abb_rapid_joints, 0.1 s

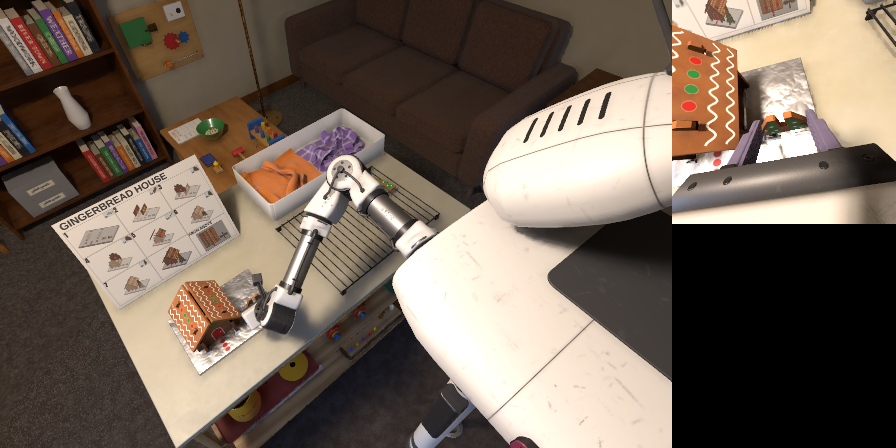R joints 6 96 -120 123 38 -85 126, 641 297 856, 70 6 -71, 8 -100 -1, 59. Torso joints 688. Base. Camera 76 374 1816, 53 -34 -77, -58 -81 -4
MoveAbsJ [6.4,96.3,-119.6,123.1,38.0,-84.8,125.9], vmax, fine, tool0;
g_MoveTo 59.1;
Set_torso [688.0];
Set_base [0.0,0.0,0.0];

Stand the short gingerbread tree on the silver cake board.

MoveAbsJ [6.1,95.8,-120.0,122.7,37.5,-84.9,126.1], vmax, fine, tool0;
g_MoveTo 56.6;
